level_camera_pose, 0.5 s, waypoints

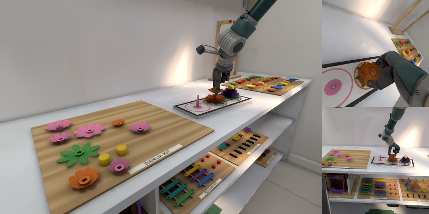R 243 187 725, -2 100 0, 18 1 98, 36, tips 15 10 124, 15 80 125, 6 44 69, -10 41 61, -21 40 55. Base. Camera 261, -1 35 94, 100 2 0
R561547431498600500518501598036t500500500i500500500m500500500r500500500l500500500 B500500500

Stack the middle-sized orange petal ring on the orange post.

R561547431498600500518501598022t501504500i501496500
